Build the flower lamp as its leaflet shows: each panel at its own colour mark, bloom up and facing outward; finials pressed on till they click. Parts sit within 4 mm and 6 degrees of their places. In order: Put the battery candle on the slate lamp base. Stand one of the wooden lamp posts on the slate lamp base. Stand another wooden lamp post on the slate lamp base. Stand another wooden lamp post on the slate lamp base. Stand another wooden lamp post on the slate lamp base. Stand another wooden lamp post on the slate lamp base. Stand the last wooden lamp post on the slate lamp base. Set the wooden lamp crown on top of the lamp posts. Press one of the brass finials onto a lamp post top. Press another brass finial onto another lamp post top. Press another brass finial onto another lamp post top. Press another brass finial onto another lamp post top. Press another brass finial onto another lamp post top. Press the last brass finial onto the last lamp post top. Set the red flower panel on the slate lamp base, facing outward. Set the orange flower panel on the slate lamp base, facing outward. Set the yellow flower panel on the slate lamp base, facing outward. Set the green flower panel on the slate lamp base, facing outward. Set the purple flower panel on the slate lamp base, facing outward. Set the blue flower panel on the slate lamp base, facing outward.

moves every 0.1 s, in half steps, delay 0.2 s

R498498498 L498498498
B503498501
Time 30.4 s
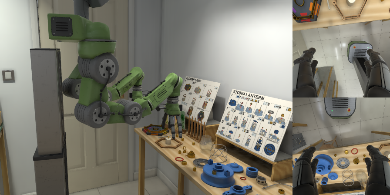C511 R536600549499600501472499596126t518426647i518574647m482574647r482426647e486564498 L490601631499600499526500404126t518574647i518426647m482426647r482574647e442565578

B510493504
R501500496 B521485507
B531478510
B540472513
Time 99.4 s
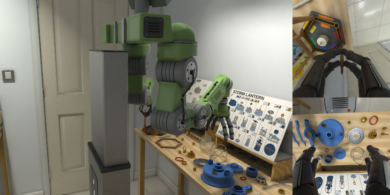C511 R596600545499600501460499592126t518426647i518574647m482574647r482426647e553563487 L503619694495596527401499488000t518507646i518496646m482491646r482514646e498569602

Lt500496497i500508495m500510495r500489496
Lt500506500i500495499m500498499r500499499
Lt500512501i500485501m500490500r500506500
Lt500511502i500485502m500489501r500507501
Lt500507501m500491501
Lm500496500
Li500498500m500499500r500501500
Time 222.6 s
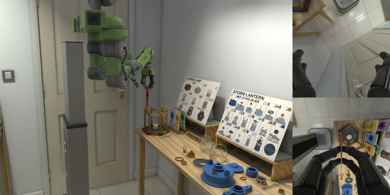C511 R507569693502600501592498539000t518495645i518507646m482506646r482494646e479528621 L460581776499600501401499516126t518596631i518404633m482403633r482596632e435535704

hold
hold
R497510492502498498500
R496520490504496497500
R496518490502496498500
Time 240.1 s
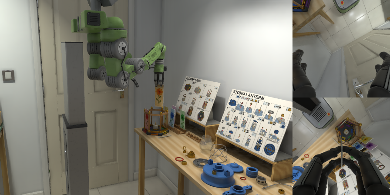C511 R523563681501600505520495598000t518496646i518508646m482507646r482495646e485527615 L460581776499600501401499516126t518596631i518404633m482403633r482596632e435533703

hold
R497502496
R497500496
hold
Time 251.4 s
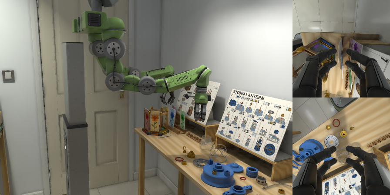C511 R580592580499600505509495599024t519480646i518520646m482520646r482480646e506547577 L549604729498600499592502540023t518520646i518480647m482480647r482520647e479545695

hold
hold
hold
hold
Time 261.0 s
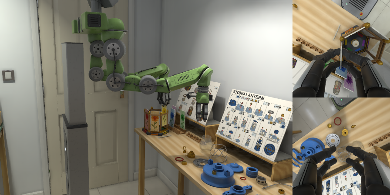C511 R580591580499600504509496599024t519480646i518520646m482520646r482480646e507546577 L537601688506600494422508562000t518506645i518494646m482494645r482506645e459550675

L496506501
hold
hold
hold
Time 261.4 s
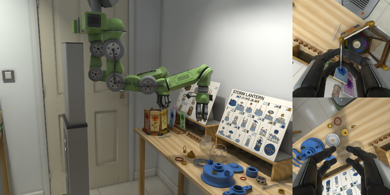C511 R580591580499600504509496599024t519480646i518520646m482520646r482480646e507546577 L536604689507600494422509561000t518506645i518494646m482494645r482506645e458552675

hold
L498500500
L498506500t500470478i500544462r500460469
L498508500
L500508500500502502500
L502504498503502506500
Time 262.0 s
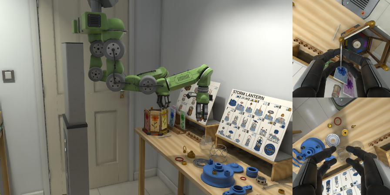C511 R580591580499600504509496599024t519480646i518520646m482520646r482480646e507546577 L537605688507600494422509561000t518506645i518494646m482494645r482506645e458552675

L502502498505500507500
L500500498505500505500
L500502500
R496498501 L498506500
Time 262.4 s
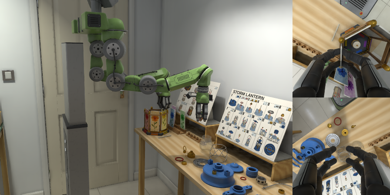C511 R580591580500600504509496599024t519480646i518520646m482520646r482480646e507546577 L537606688503600496422504562000t518505645i518494646m482494645r482506645e461551675

L496510501
L496510501
L496510501
L498508500
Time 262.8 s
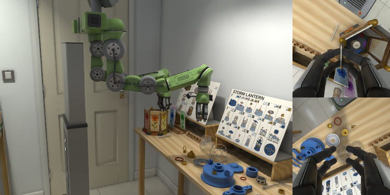C511 R580591580500600504509496599024t519480646i518520646m482520646r482480646e507547577 L537608688502600497422504562000t518505645i518494646m482494645r482506645e461552675

L498506500
L498504502
hold
hold
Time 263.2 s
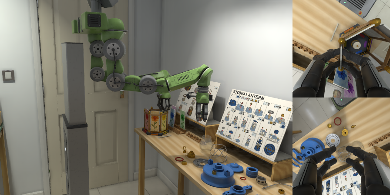C511 R580592580499600504509496599024t519480646i518520646m482520646r482480646e507547577 L537610688502600497422504562000t518505645i518494646m482494645r482506645e461553675

Lt500472481i500541467m500538473r500463474
Lt500486492i500522488m500519490r500481490
Lt500501500i500501500m500501500r500499500
Li500499500m500499500r500501500
Lt500501500i500499500m500499500r500501500
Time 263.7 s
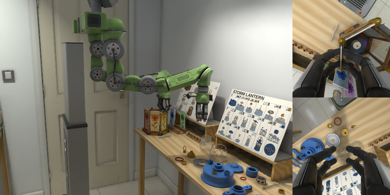C511 R580591580500600504509496599024t519480646i518520646m482520646r482480646e507547577 L537610688502600497422504562000t518506645i518493646m482493646r482506646e461553675

Lt500501499i500499499m500499499r500501499
Lt500503499i500497499m500497499r500503499
Lt500511500i500488500m500490500r500511500
Lt500511501m500490501r500512501
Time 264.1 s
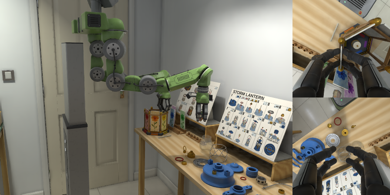C511 R580592580499600504509496599024t519480646i518520646m482520646r482480646e507547577 L537610688502600497422504562002t518509645i518491646m482491646r482509646e461553675

Lt500507501r500508501
Lt500502501i500497500
L498482500
L500460500
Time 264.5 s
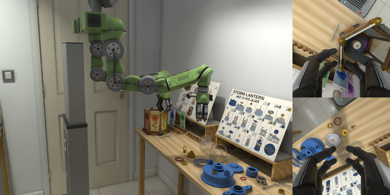C511 R580592580499600504509496599024t519480646i518520646m482520646r482480646e507547577 L537610688502600497422504562024t518520646i518480647m482481646r482519646e461553675

L505456503500486498500
L511466506499466496500
L530480511497450496500
L552488517497440494500
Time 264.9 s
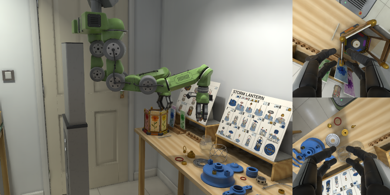C511 R580592580499600504509496599024t519480646i518520646m482520646r482480646e507547577 L538603689504600497418505556024t518520647i518480646m482481646r482519646e462549675

L576492527499438494500
L593494534501440492500
L599496533501440492500
L592498527503438491500
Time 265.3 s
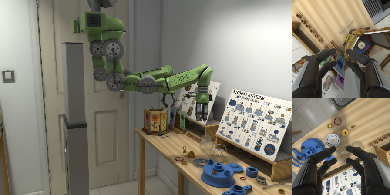C511 R580591580500600504509496599024t519480646i518520646m482520646r482480646e507547577 L551601692508600498402508517024t518520647i518480646m482481646r482519646e474543678

L572496518505440491500
L544496510505444491500
L523504506503460491500
L511516504501480494500
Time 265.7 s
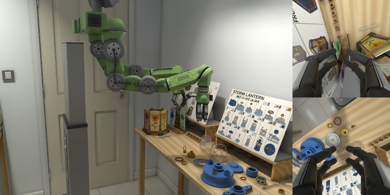C511 R581592580500600504509496599024t519480646i518520646m482520646r482480646e506547577 L569601697511599504404512474024t518520647i518480646m482481646r482519646e487535680

L503516504
L500506502
hold
L498498500502500500500
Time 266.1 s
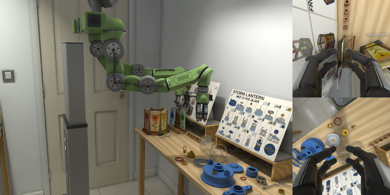C511 R580591580500600504509496599024t519480646i518520646m482520646r482480646e506547577 L572604697513599506409515461024t518520647i518480646m482481646r482519646e489535680

hold
hold
L494520501
L494540501
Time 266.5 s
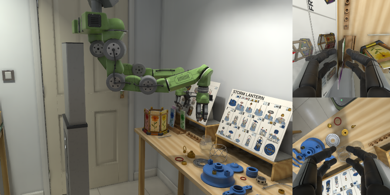C511 R580592580499600504509496599024t519480646i518520646m482520646r482480646e506547577 L572604697513599507409515461024t518520647i518480646m482481646r482519646e489535680

L494544501
L498532500
L496516501
L496504499
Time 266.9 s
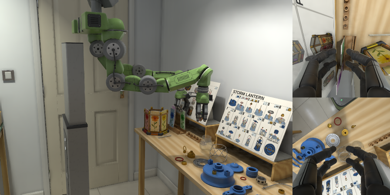C511 R580592580500600504509496599024t519480646i518520646m482520646r482480646e507547577 L572611697513599507409515461024t518520647i518480646m482481646r482519646e490538680

hold
hold
Lt500497500i500502500m500502500r500498500
Lt500495500i500505500m500504500r500496500
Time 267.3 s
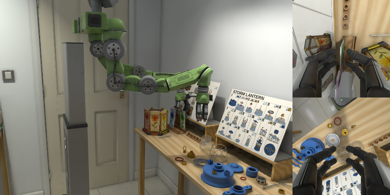C511 R580592580500600504509496599024t519480646i518520646m482520646r482480646e506547577 L572613697513599507409515461024t518520647i518480646m482481646r482519646e489538680

Lt500495500m500504500
Lt500495500i500505500m500504500r500496500
Lt500495500i500505500m500504500r500496500
Lt500495500i500505500m500504500r500496500
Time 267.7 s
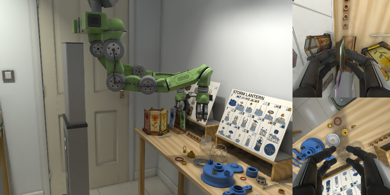C511 R580592580499600504509496599024t519480646i518520646m482520646r482480646e507547577 L572613697513599507409515461015t518515647i518484646m482484646r482516646e489538680

Lt500495500i500505500m500505500r500496500
Lt500495500i500505500m500505500r500496500
Lt500495500i500505500m500505500r500496500
Lt500499500i500501500m500505500r500496500
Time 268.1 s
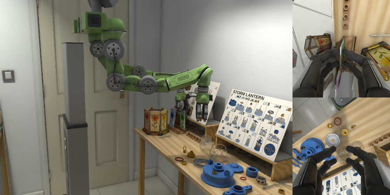C511 R580592580499600504509496599024t519480646i518520646m482520646r482480646e507547577 L572613697513599507409515461003t518508647i518490647m482489646r482511646e489538680

L496498501498500500500m500500499r500496501
L498492502495500507500t500500499i500500499m500500499r500496500
L500482502494500511500t500486493i500519491m500519491r500484491
L501472504494500513500t500474484i500536477m500536477r500468477
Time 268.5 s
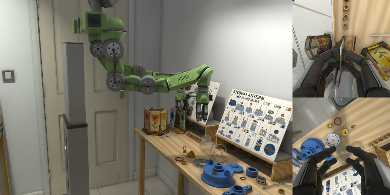C511 R580592580500600504509496599024t519480646i518520646m482520646r482480646e507547577 L572613697512599506409514461001t518508647i518490647m482491647r482508647e491536680

Re504498501 L496470503494502511500t500467477i500545464m500546464r500459465e528472509
Re504496501 L492460499497518507500m500544465e505502505
L487452496498538502500e488514500
L483446495500558500500m500543466e487508498
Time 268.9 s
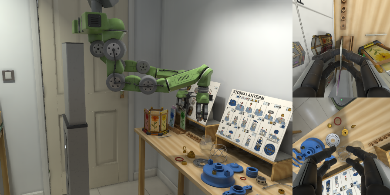C511 R581592580499600504509496599024t519480646i518520646m482520646r482480646e506546577 L572608697504600502407504462000t518505646i518493646m482494645r482506645e495532682

L481446495500572500500e488502500
L481448493500578500500e494500501
Re504502501 L483448495500582502500e496488503
L483450495500582502500
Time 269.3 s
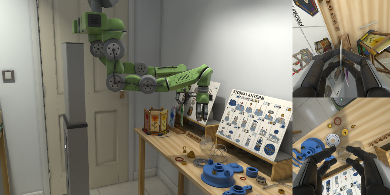C511 R580591580500600504509496599024t519480646i518520646m482520646r482480646e506546577 L570596697505600501400505506000t518505646i518493646m482494645r482506645e492534681

L481452495500580502500
L477456498498580502500
L474456501498582502500
L472460503500582500500
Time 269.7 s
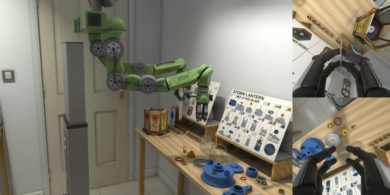C511 R581592580499600504509496599024t519480646i518520646m482520646r482480646e506546577 L567586696504600499420504561000t518505646i518493646m482494645r482506645e490532681

L470464505500580500500
L467466508500580502500
L465466510500580502500
L462468515500580500500
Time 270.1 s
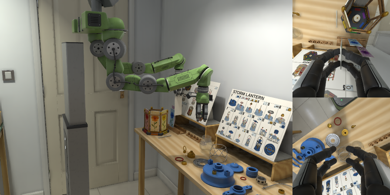C511 R580591580499600504509496599024t519480646i518520646m482520646r482480646e506546577 L563578697502600497468504595000t518505646i518493646m482494645r482506645e487532682

L457470520500580500500
L446470526500580502500
L440470527500578502500
L440474527500578502500
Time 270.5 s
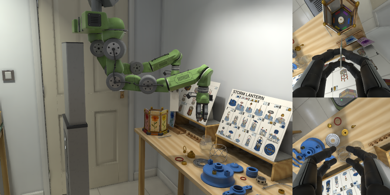C511 R581592580499600504509496599024t519480646i518520646m482520646r482480646e506546577 L556572700501600497526503596000t518505646i518493646m482494645r482506645e482532683

L443480522500578502500
L458486515500576502500
L473492509498572502500
L482502503500554502500
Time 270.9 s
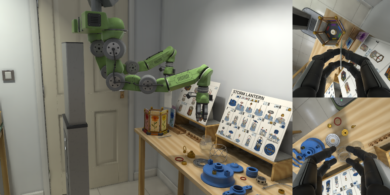C511 R580591580499600504509496599024t519480646i518520646m482520646r482480646e506546577 L545567705499600498574502567000t518505646i518493646m482494645r482506645e475531684

L488510500500532502500
L494508499500514502500
hold
hold
